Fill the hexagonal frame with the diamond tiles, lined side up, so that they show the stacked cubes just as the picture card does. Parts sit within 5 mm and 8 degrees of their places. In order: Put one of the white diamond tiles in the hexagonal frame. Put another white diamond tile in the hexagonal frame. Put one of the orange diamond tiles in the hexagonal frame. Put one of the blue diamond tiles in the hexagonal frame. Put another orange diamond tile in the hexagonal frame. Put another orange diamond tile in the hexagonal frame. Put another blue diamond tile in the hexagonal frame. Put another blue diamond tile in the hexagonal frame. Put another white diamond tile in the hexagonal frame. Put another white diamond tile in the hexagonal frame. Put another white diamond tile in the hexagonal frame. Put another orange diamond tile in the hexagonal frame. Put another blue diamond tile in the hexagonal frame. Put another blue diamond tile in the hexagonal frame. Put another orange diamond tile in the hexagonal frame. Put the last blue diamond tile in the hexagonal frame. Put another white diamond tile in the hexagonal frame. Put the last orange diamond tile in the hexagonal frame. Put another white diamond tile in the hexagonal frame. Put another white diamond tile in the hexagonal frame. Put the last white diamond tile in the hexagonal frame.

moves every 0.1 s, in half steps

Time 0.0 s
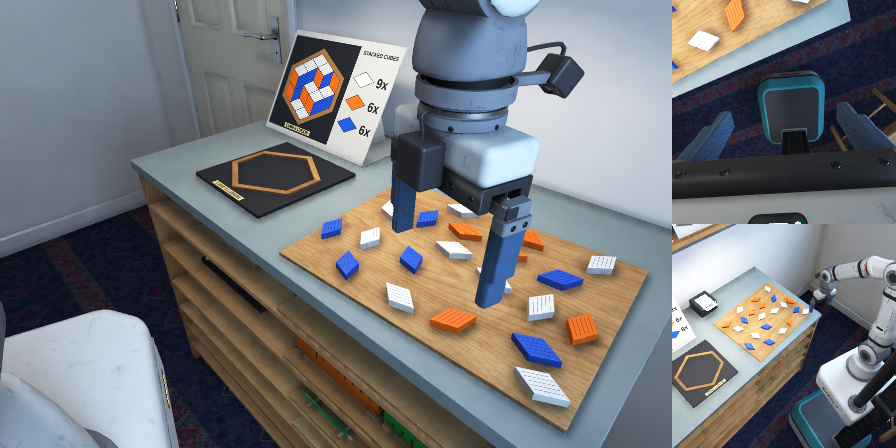C532 R527560324500600500543500410110e464443288

hold
B500500502
B500500508
B500500518
B500500530
B500500541
R498500502 B500501553
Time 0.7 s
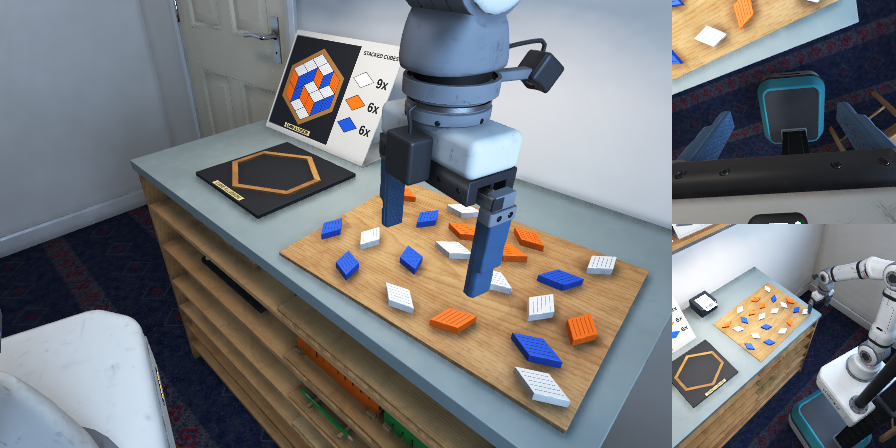C532 R525560327500600500546500411110e463443289

B501501564
B501501573
B501501584
B501502593
R498500500 B502503600
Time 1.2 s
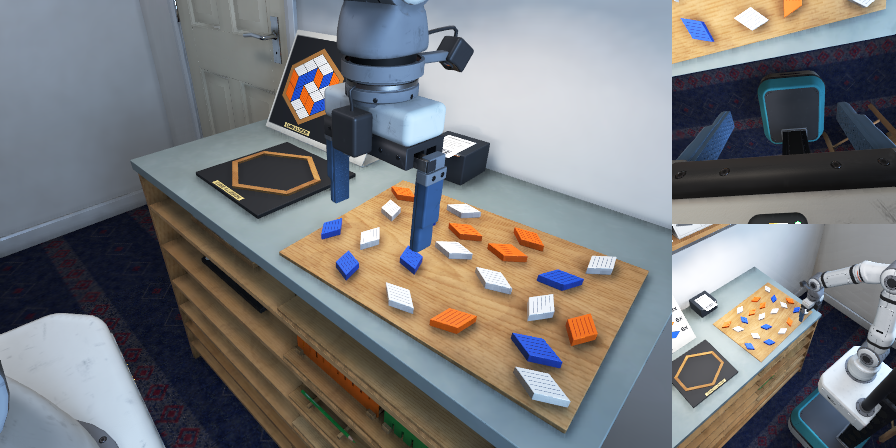C532 R512559343500600500563500422110e460443294

B501503607
R500500500500498500500 B500503613
B501506612
B501508611
B499505613
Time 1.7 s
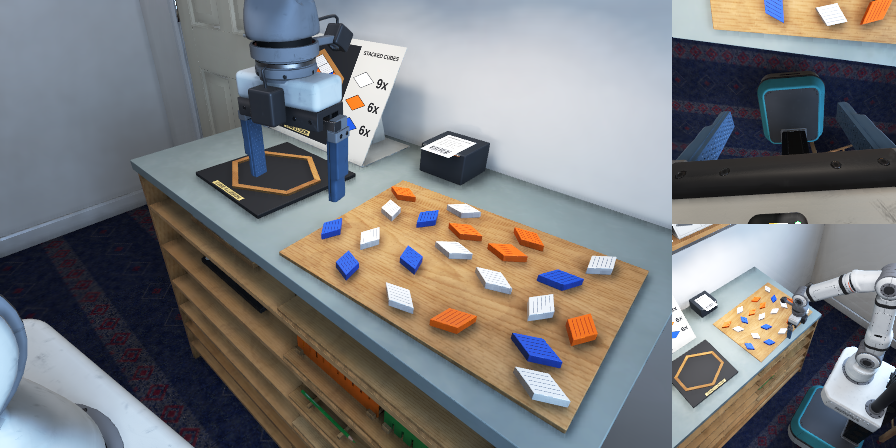C532 R491560363500600500582500442110e453443301

B500508615
B504514603
B501509594
B500507595
B501512588
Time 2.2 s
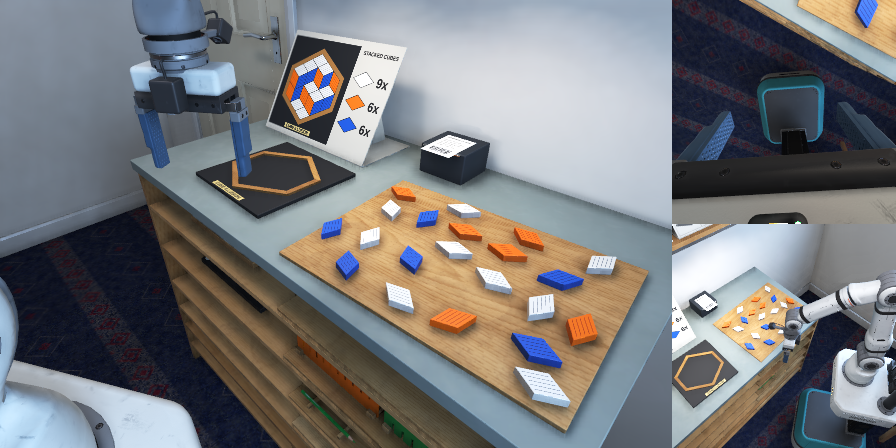C532 R458559375500600501597500475110e444443305

B500512586
B499510587
B503514581
B506517566
B503511547
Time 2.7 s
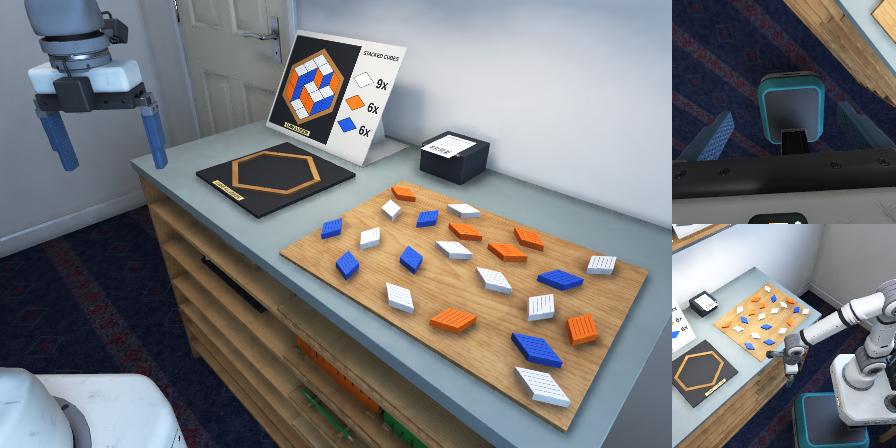C532 R428560379501600500600499500110e435443306

R516494490 B503512544
B503514534
B501513528
R504498499500502500500 B500513522
R505498497
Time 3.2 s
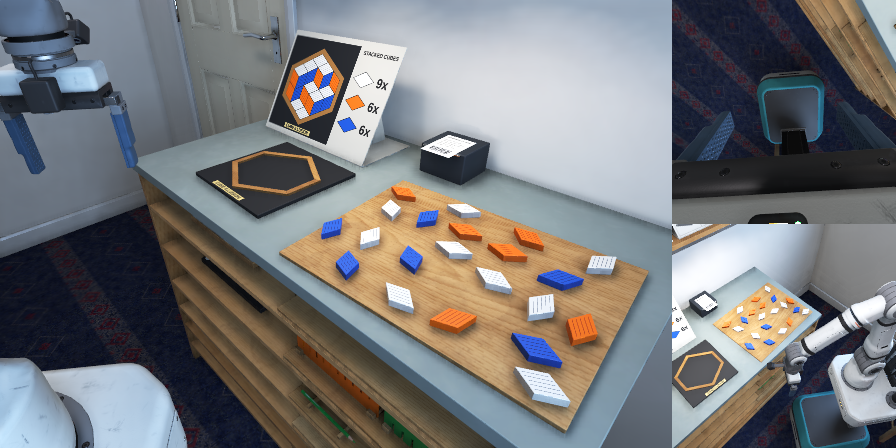C532 R420559378500600500599500510110e432443307

R498502502 B504515507
B512515505
B523514496
B531513486
B537512482
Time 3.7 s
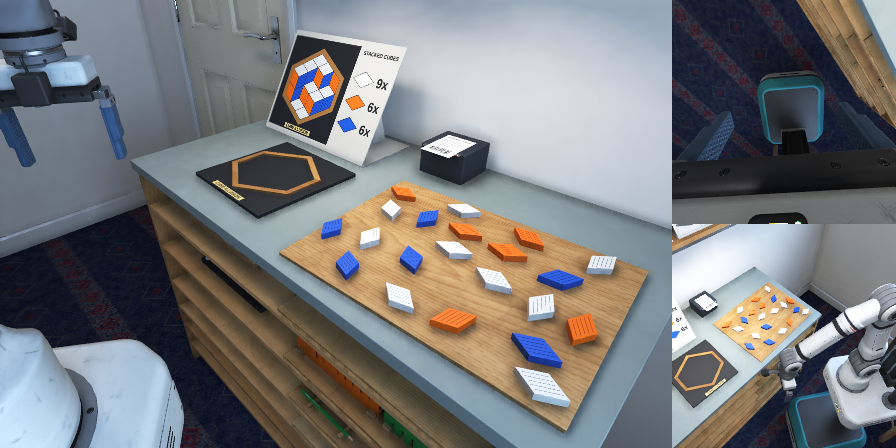C532 R414559384501600500599499514110e429443316

B542511482
B545510482
B546510482
B546509481
B544509481
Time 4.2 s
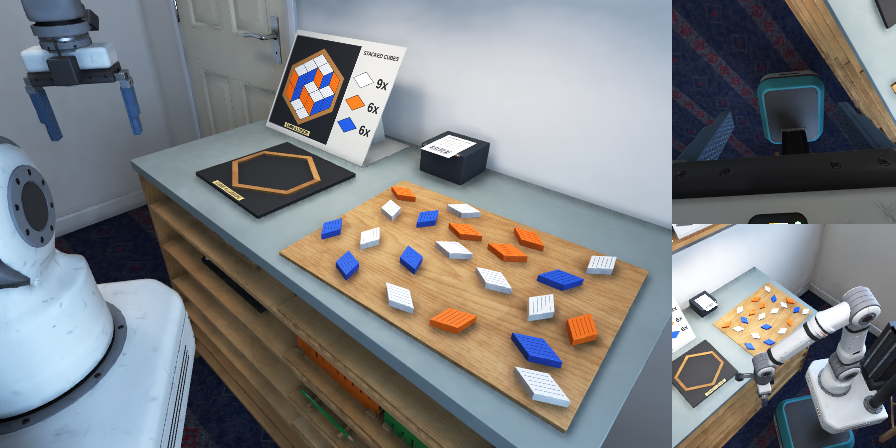C532 R410560408500600500599500514110e425443339

B539508481
B533508481
B526507481
B517507481
B507507480
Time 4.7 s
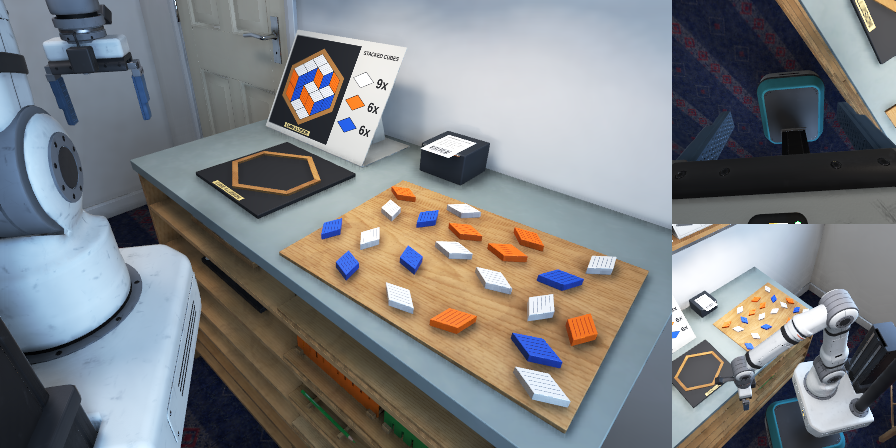C532 R408560426501600500599500514110e423443355

B501507477
B499506475
B499506468
B499506458
R500500500 B498506446
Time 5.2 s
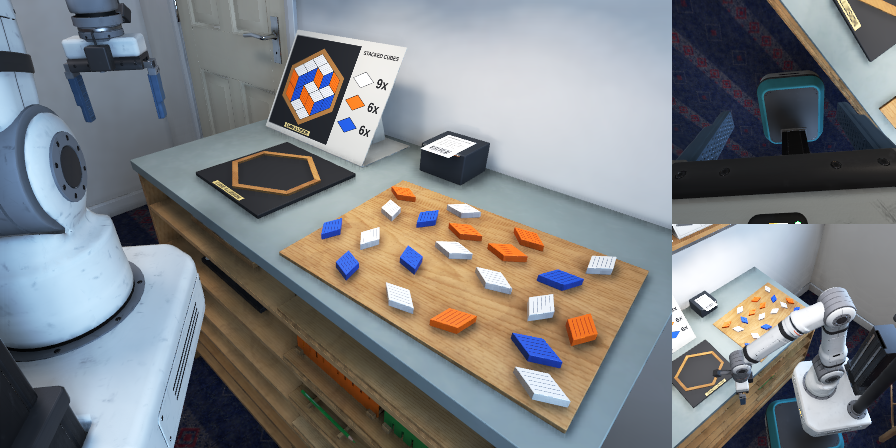C532 R415560428500600500600499507110e425443356

R502500500 B498505435
B499504423
R502500502 B499504412
B499504402
B499503395
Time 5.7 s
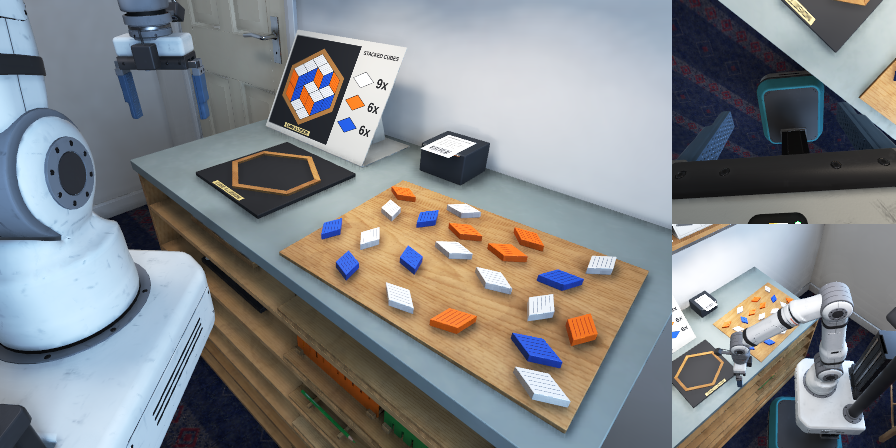C532 R435559428501600500599499487110e431443356

B500502389
R502500500500502500500 B500502384
B501501384
B502499382
B501500381
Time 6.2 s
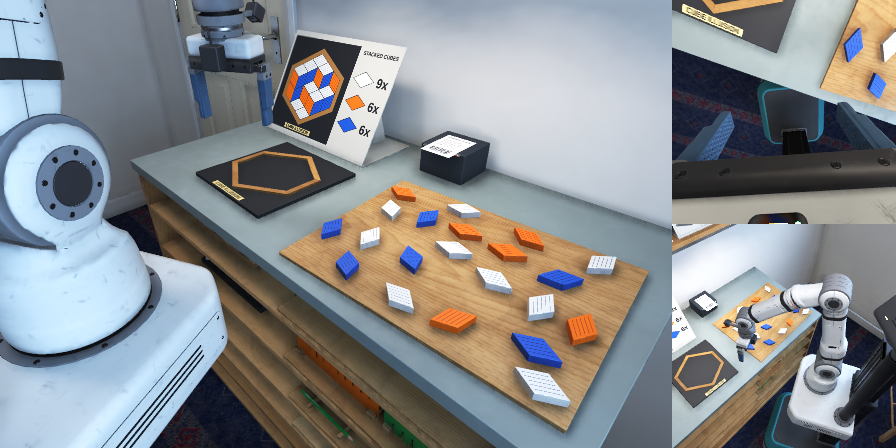C532 R465560421500600500591500459110e440443354

B500499384
B502496393
B501496399
B500497406
B503493420
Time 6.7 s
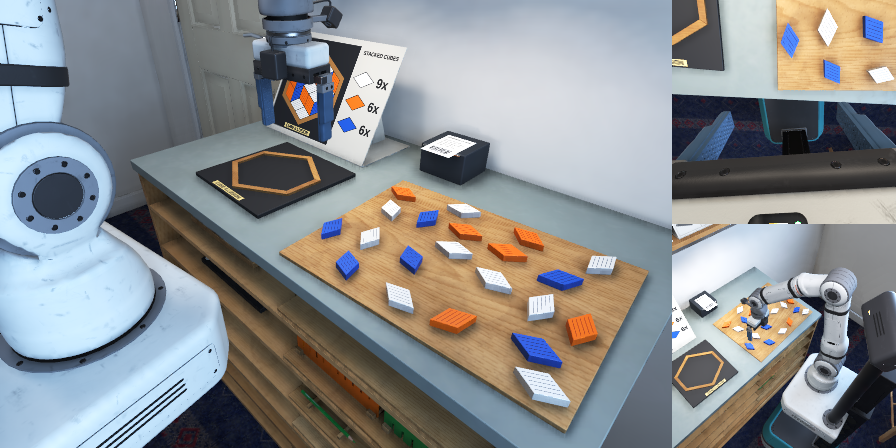C532 R489559407501600500576499435110e447443349

R506502501 B503493432
R502502502 B501495444
B500493456
R500500500500498500500 B500491472
R504502501
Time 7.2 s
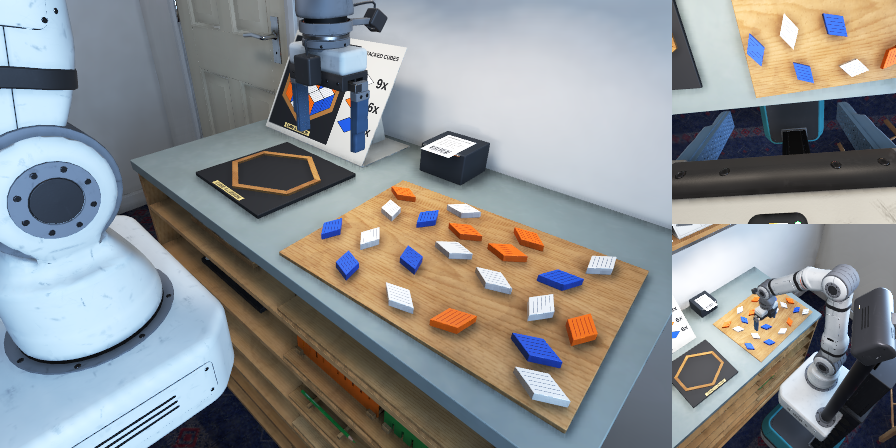C532 R502560398500600500567500425110e451443347

hold
R496498501
hold
hold
R498500500
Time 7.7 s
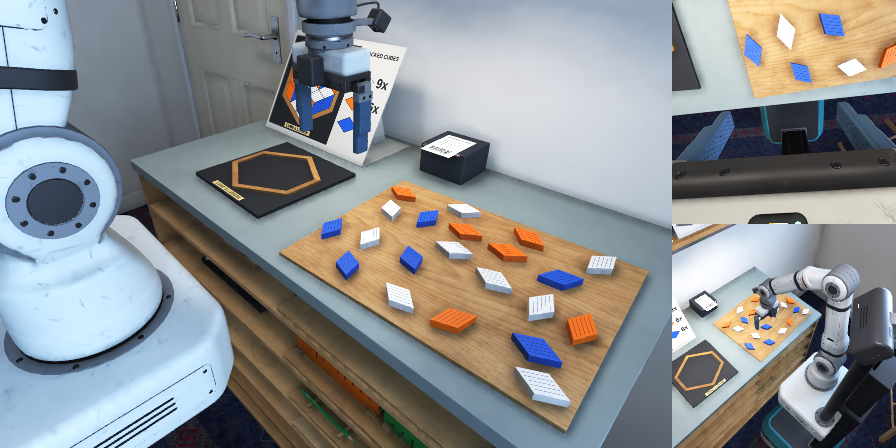C532 R502559398500600500566500425110e451443347

hold
hold
hold
R502504502500502500460 B500500500
R509512504500502500460
R517524511500504500460
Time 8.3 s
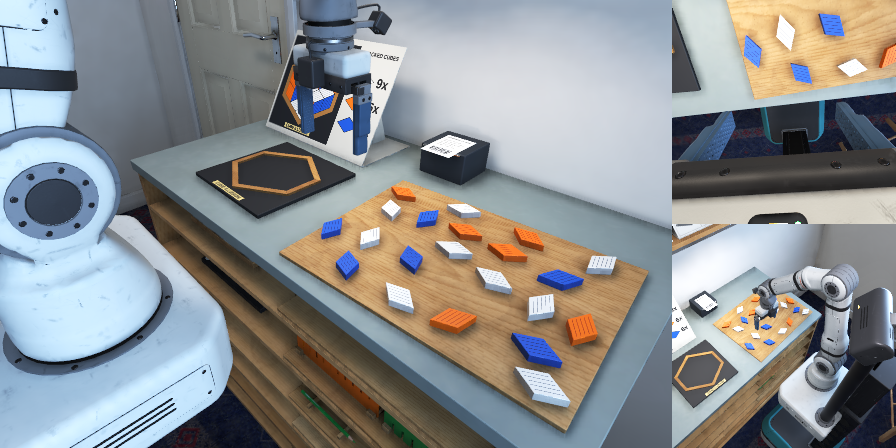C532 R503561398500600500565500424103e452443348

R524536515500508500460
R531550520500512500460
R536562525500512500463
R540574526500514500500
R540580526500516500500
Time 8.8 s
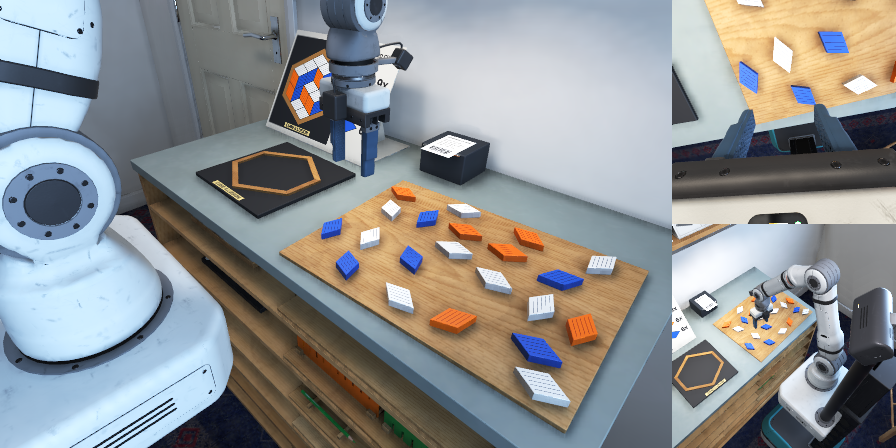C532 R511575404500600499557500418058e466449360

R535578521502516500500
R528572516502514498500
R519564512500512498500
R514556509500512500500
R510546506502510500500
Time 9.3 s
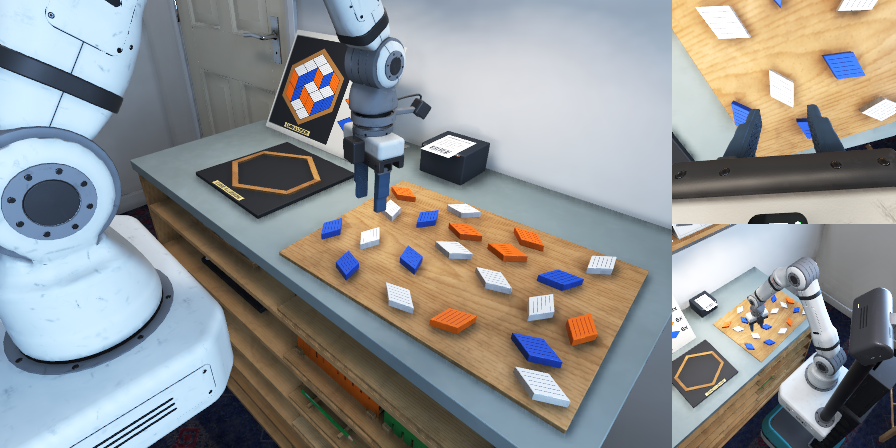C532 R518594408500600499546499411048e480460372

R504534501502508500500
R500522500
R500514500500502498500
R500506500
hold
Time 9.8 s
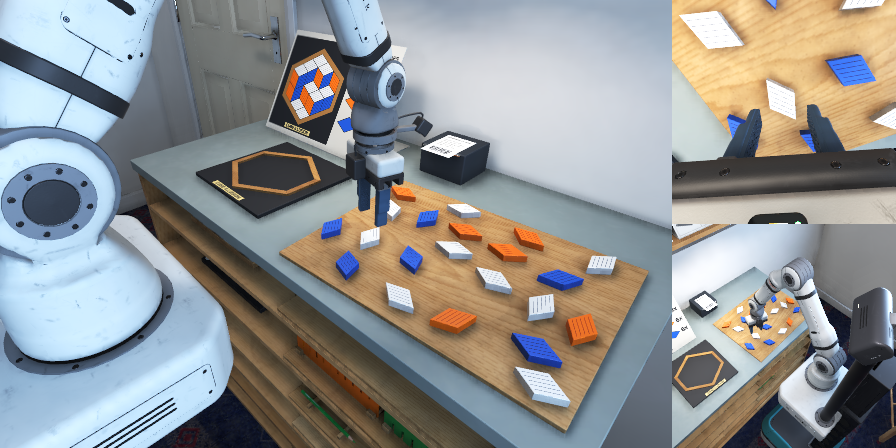C532 R519600408500600500542499409048e483463375

hold
R500504500500502500496
R498510502
R498518502
R498526502
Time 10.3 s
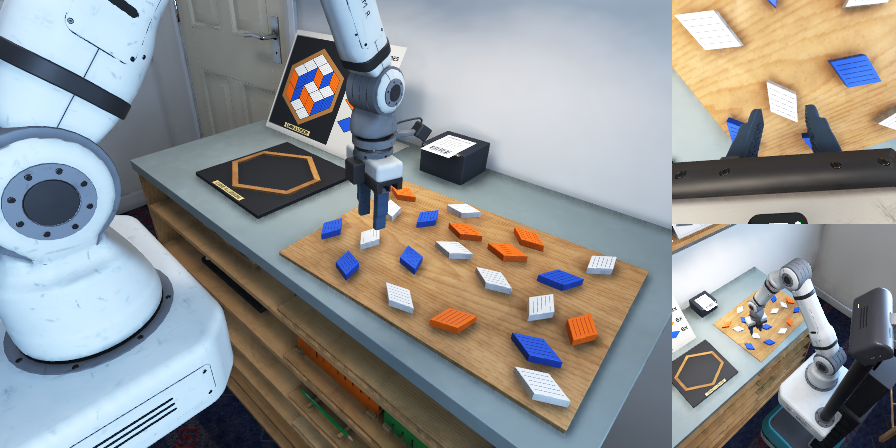C532 R519603409500600500541499409044e484464377

R498532500
R498534500
R498530500500502500500
R498524500
R500516500
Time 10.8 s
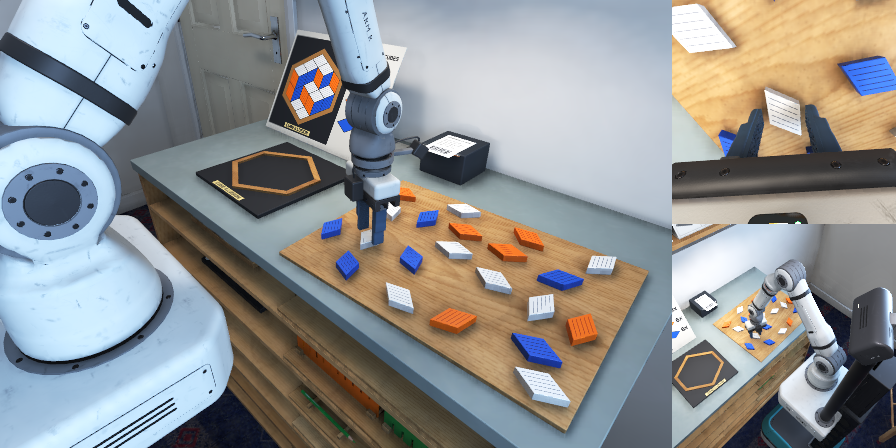C532 R518611409500600499541499409044e488469381

R500510500
hold
hold
hold
R500500500500500500497
hold
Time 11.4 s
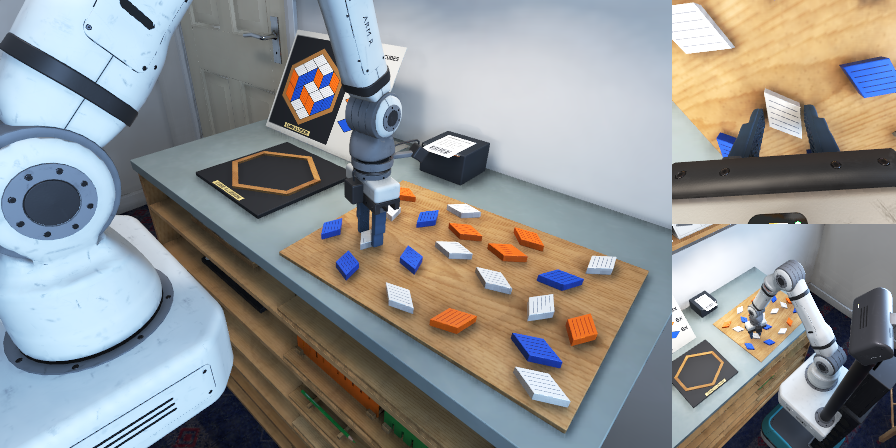C532 R518612409500600499541499409041e489470381

R500500500500500500497
hold
R500498500500500500497
hold
R500500500500500500497
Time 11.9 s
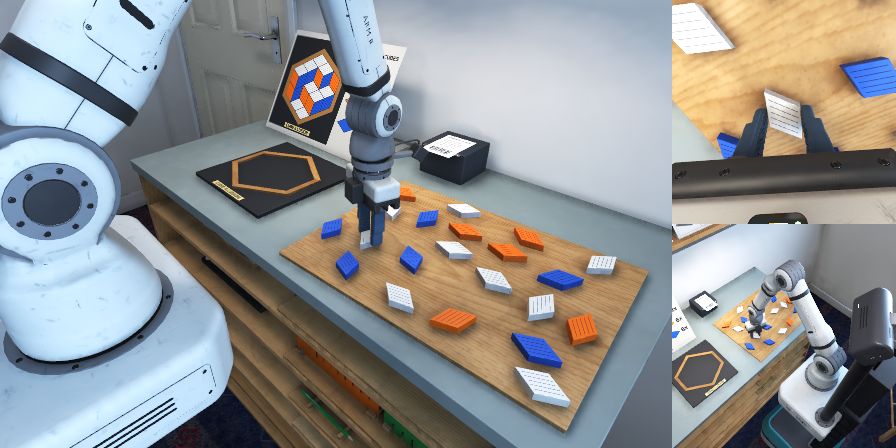C532 R518612409500600499541499409034e488470381

hold
R500500498500500500497
hold
R500500500500500500497
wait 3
R500492500
R500484500
R498468500500498500500
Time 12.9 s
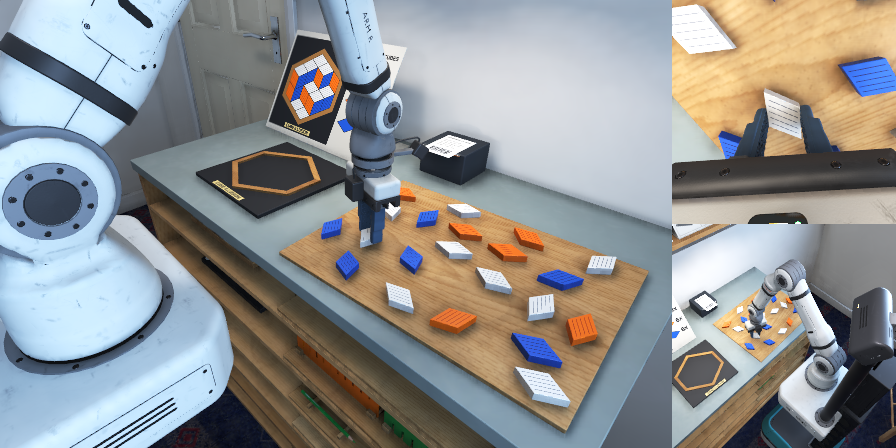C532 R518610409500600499541499409033e488469381

R495456503500494500500
R481444516500488500500
R463444528500480500500
R446458542500472500500
R436474553500468502500
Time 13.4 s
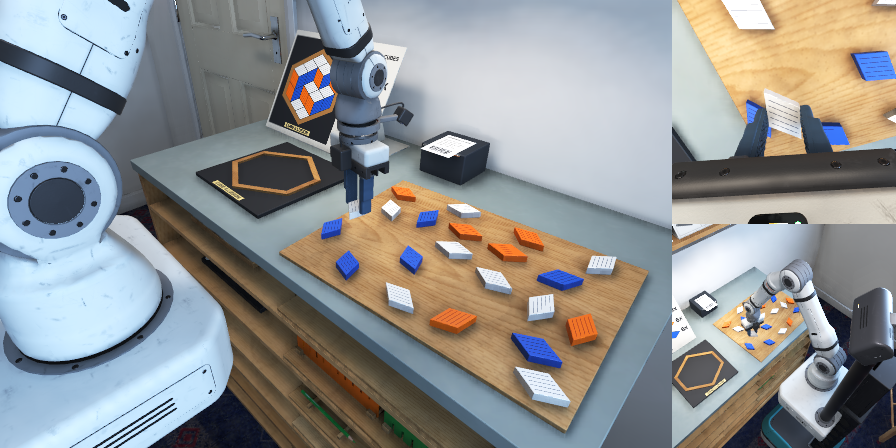C532 R511597415501600500554499416033e477461378

R434488555500466502500
R438496554500466500500
R441500550500466500500
R445500549500466502500
R449500546500464502500
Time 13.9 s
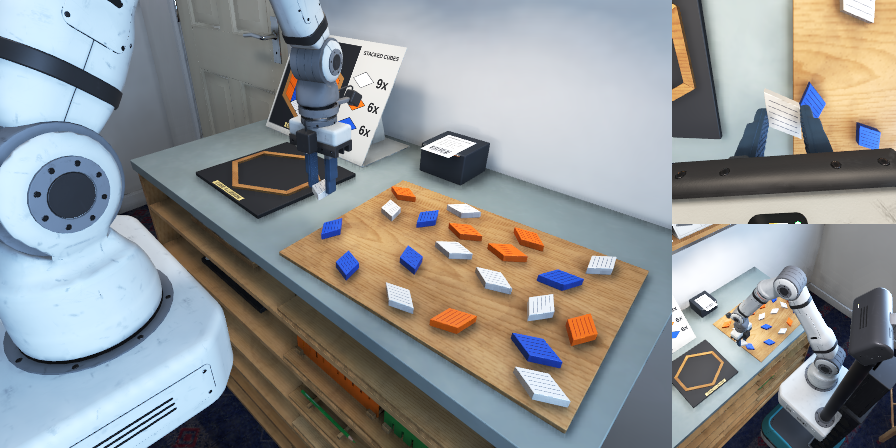C532 R495596429500600499577499437033e468461385

R449500546500464500500
R446500544500466500500
R446498544502466500500
R448500544502466502500
R448500544500466502500
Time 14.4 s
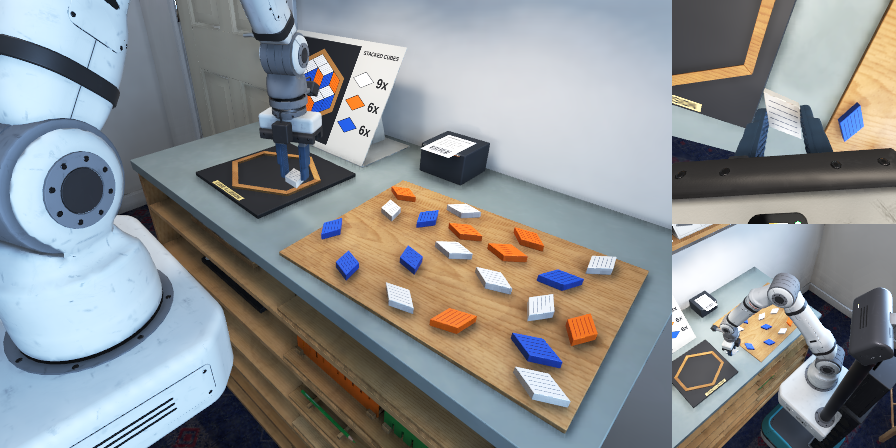C532 R481596442501600500594499465033e460463391

R447500546500466500500
R445498549500466500500
R441496550500466500500
R440498552500466500500
R438502552500468500500
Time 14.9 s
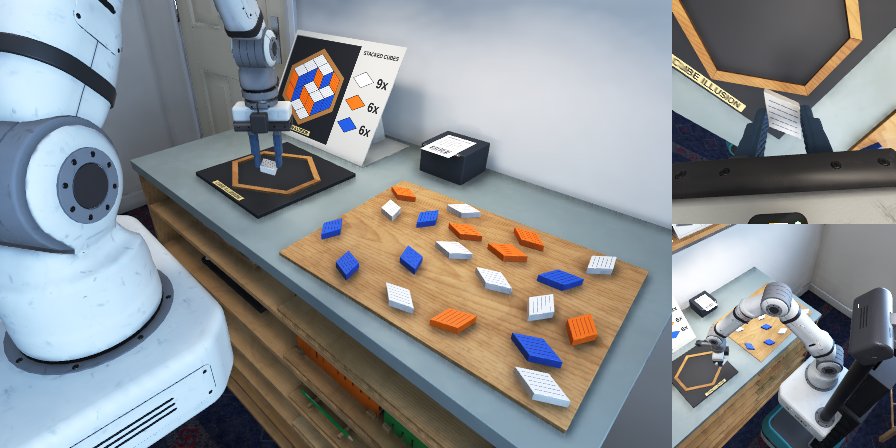C532 R466596455501600500600499497033e452466398

R440504552500470502500
R446506544500476502500
R455508538502482500500
R466512530502488500500
R474516522500492502500
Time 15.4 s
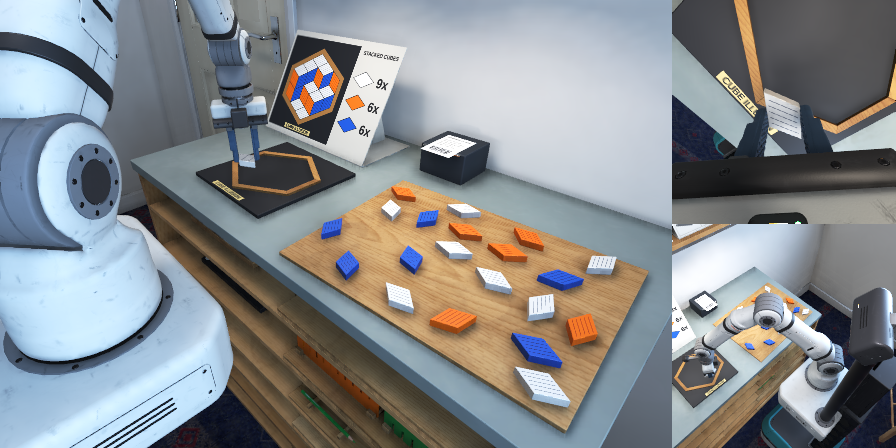C532 R454597466501600500599499516033e445471404

R484516512
R493512506
hold
hold
hold
R502504500
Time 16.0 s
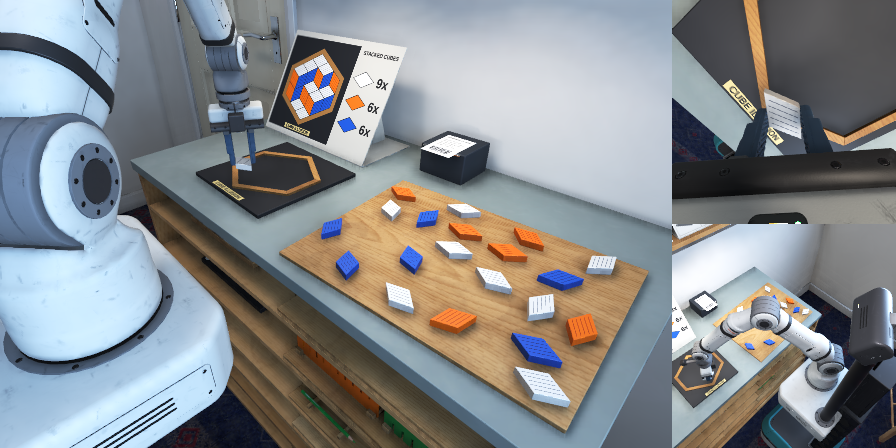C532 R451600469500600500598500519033e445474406

R502510500
R500522500
R500528500
R500528500
R500524500
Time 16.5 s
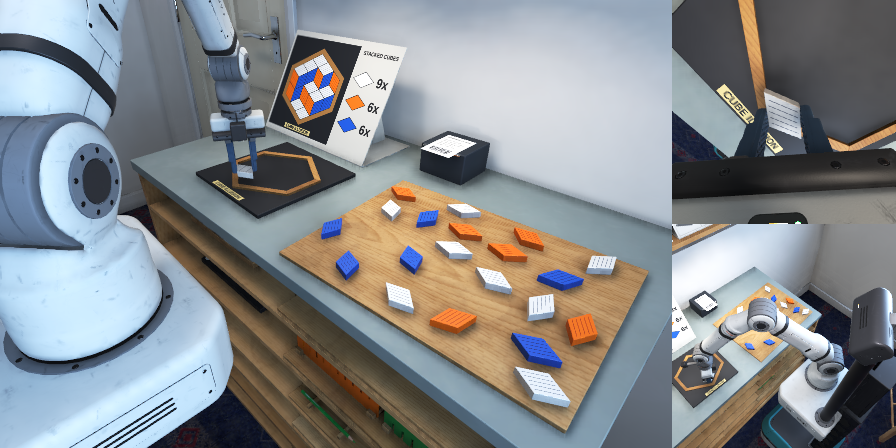C532 R451605469500600500598500519033e445477409

R500518500
R500510500
R500504500
hold
hold
R498500498
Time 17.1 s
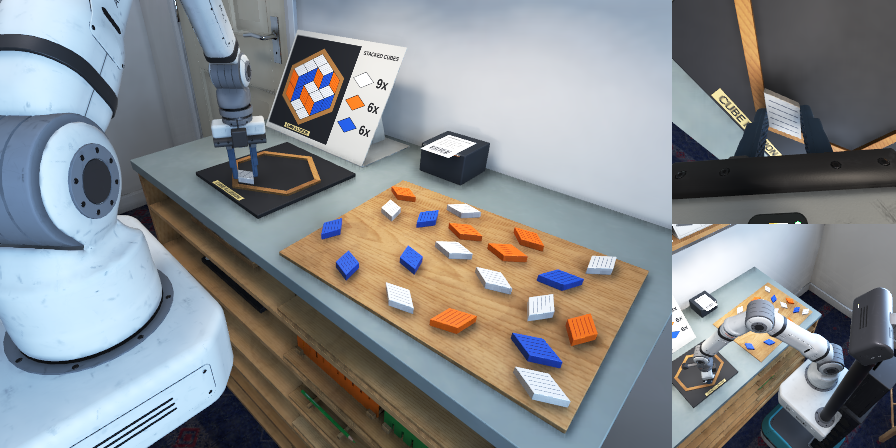C532 R451609469500600500598500519033e445479411

R498502498
R500504500
R500506500
R500508500
R500508500
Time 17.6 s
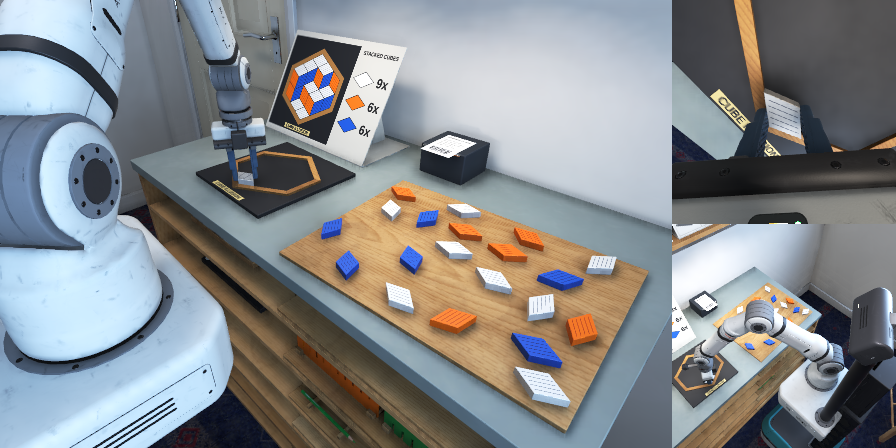C532 R451610469500600500598500519033e445479411

R500506500
R500504500
hold
R498504498
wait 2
R498502500
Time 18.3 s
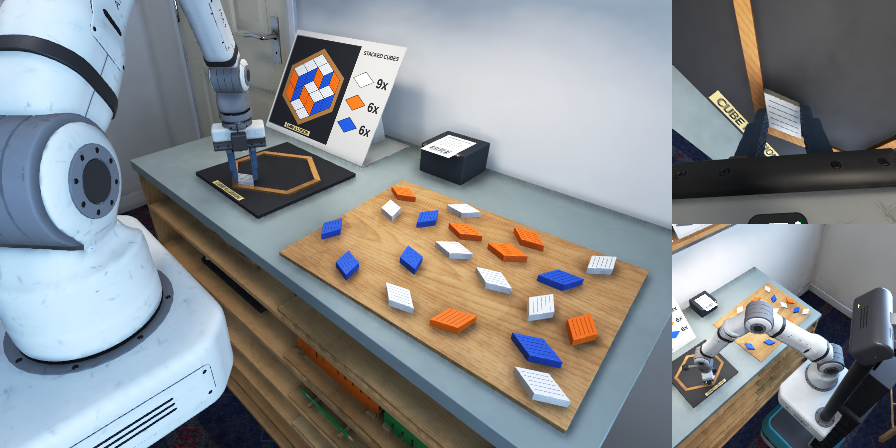C532 R451611469500600500598500519033e445480412

R500500500500500500509
hold
hold
hold
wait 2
R500492500
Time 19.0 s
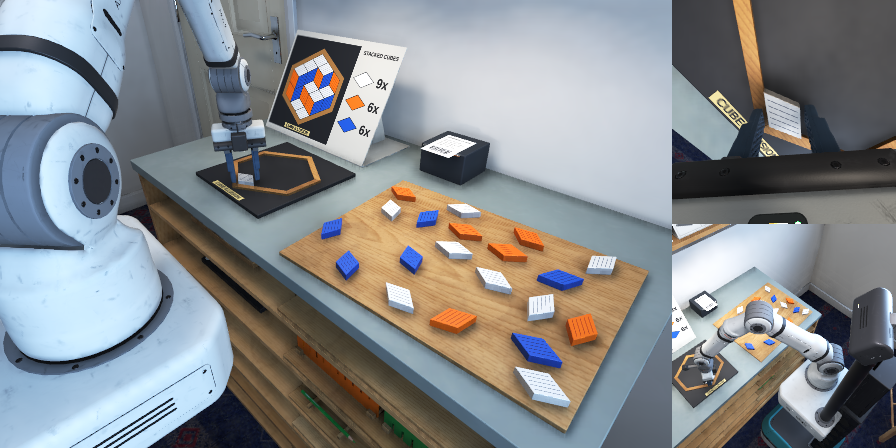C532 R451611469500600500598500519042e445480412

R500484500500502500503
R503470497
R511460494500504500500
R532460485500508500500
R556468476500514500500
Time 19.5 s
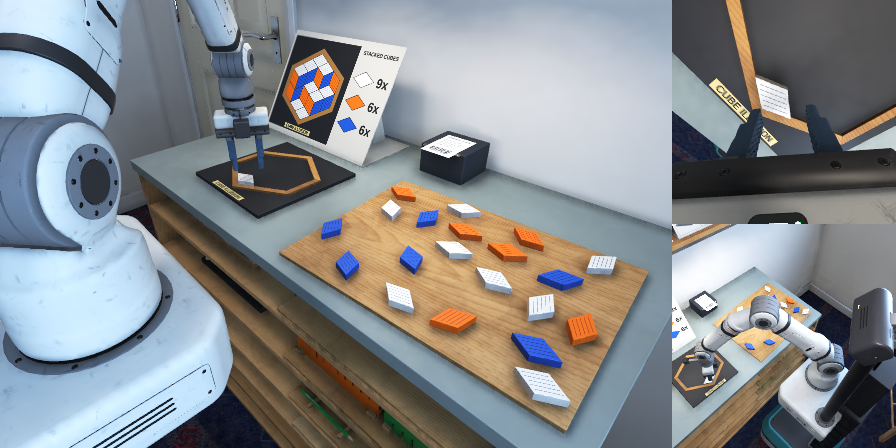C532 R456602467500600500599500514045e446474407

R581480466500520500500
R593490459498524500500
R599496458500528500500
R599500456500530500500
R599500456500532498500
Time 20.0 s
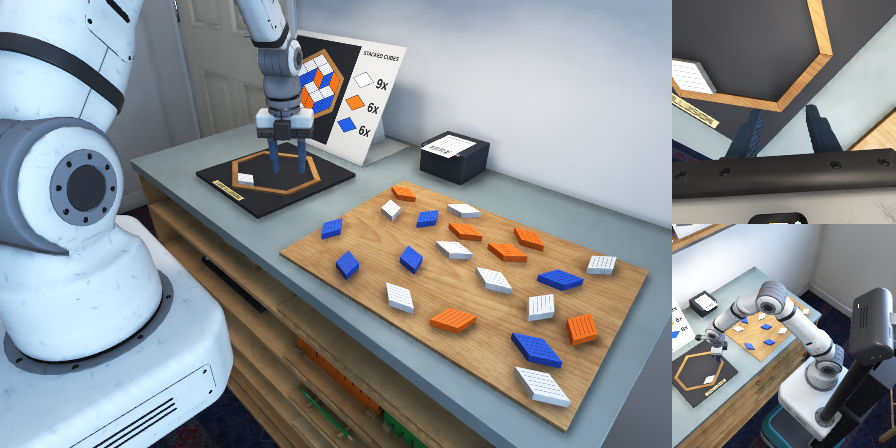C532 R481600455500600500599500489045e459470400

R599498456500532498500
R599498458500532500500
R600500460500532500500
R600500460498532498500
R598500460498530498500
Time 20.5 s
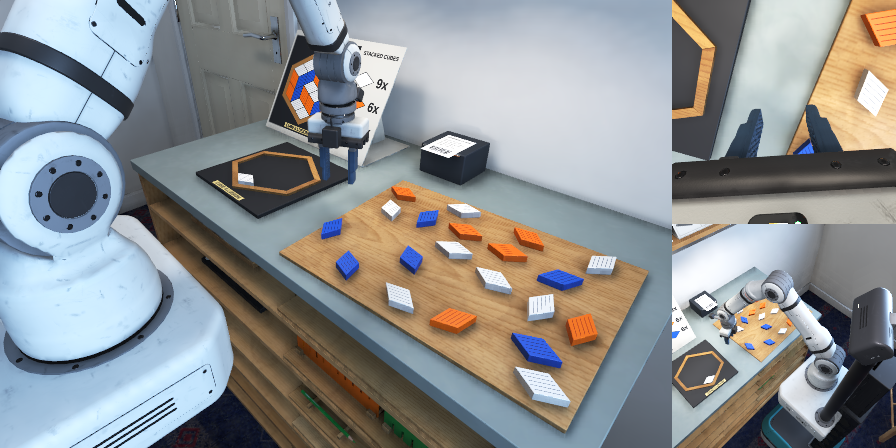C532 R507600444500600499592500460045e474471394

R594500461500526500500
R588504462500524500500
R577510467500520498500
R565516471500514498500
R549526479500510500500
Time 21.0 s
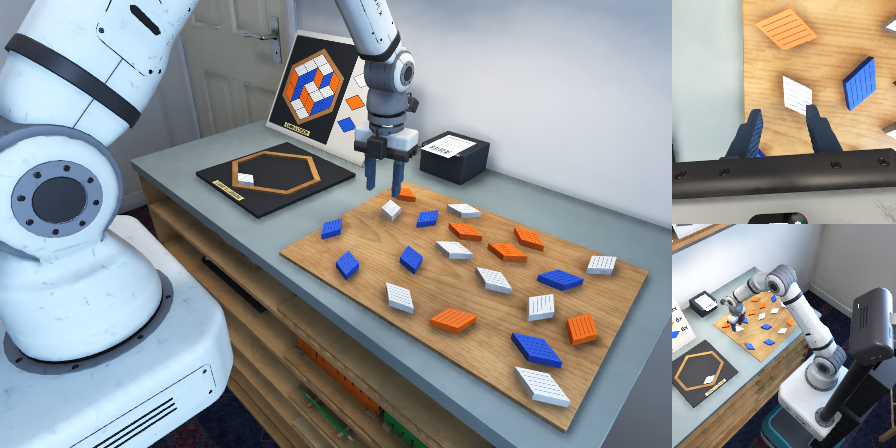C532 R528603434500600500583500444045e486474389

R532536487500506500500
R513536495
R502530500
R500522500
R500514498
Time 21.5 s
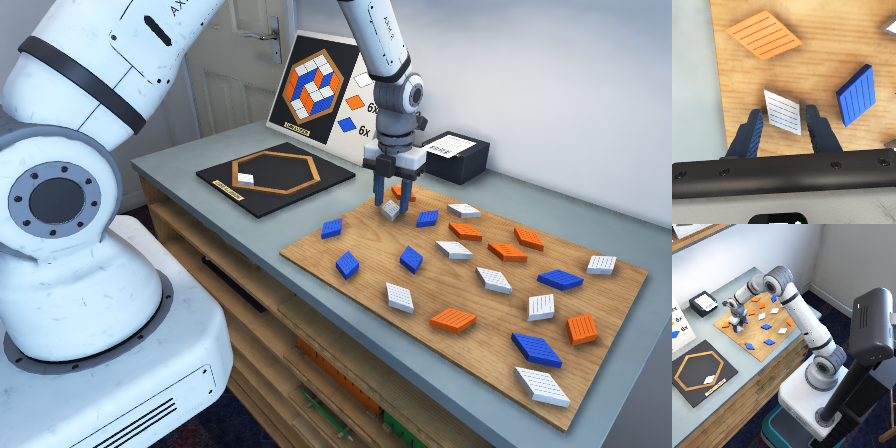C532 R531611433500600500582500442045e491480391

R500506498
hold
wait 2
R500498500500500500497
hold
hold
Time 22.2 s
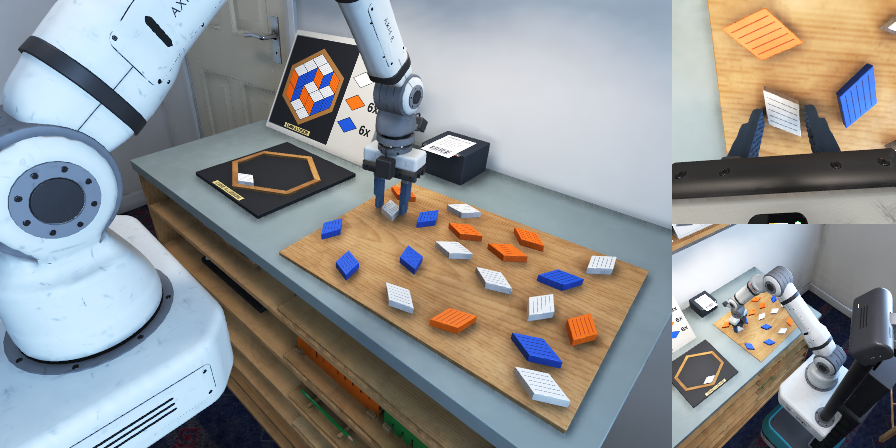C532 R531611433500600500582500443043e491480391

R500500500500500500497
hold
R500500500500500500497
hold
R498500500500500500497
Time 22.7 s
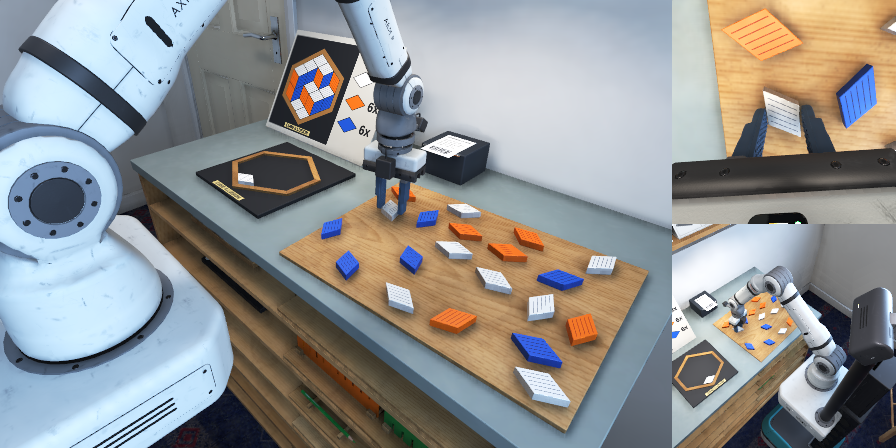C532 R531611433500600500582500443036e491481391

hold
R500500500500500500497
hold
R500500500500500500497
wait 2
R500494500500500500497
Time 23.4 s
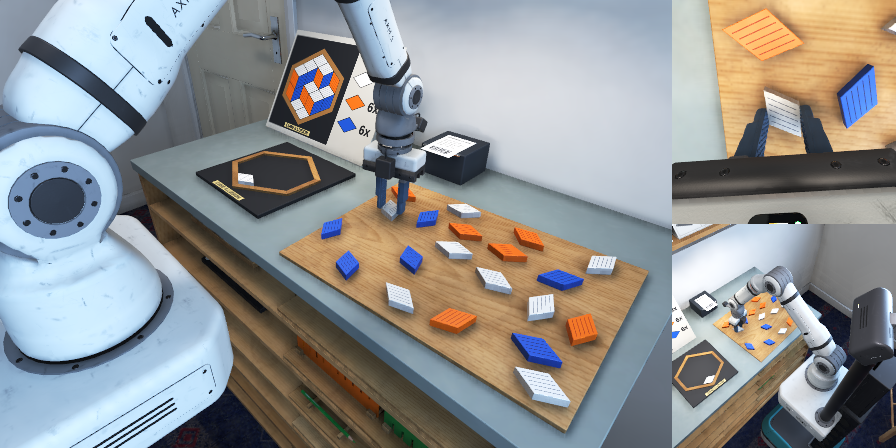C532 R531611433500600500582500443033e491481391

R500486498
R498472500
R495460503500498500500
R480456511500494500500
R461456519500490500500
